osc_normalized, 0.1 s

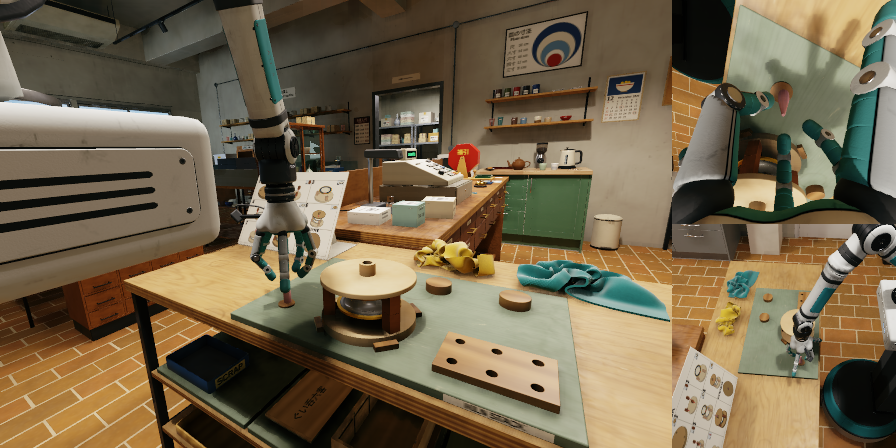R 491 153 90, 0 -1 -100, 86 -51 0, 46, tips 0 -31 146, 109 -35 133, 18 25 147, -18 25 146, -113 -37 129. Base. Camera 40 -279 325, 81 54 -22, 55 -84 -4

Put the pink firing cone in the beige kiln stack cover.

[-0.002, 0.001, -0.018, 0.000, 0.000, 0.000, 0.42, 0.000, 0.000, 0.000, 0.000, 0.000, 0.000, 0.000, 0.000, 0.000, 0.000, 0.000, 0.000, 0.000, 0.000, 0.000, 0.000, 0.000, 0.000]
